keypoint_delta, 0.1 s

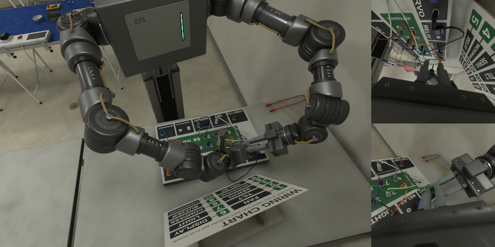R 176 643 344, 66 45 60, 72 -62 -33, 11. L 205 664 346, -76 64 7, -9 0 -100, 22. Base. Camera 831, -5 82 57, 100 6 0

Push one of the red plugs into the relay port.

R500500500508493497492507504 L503496500 B500500500
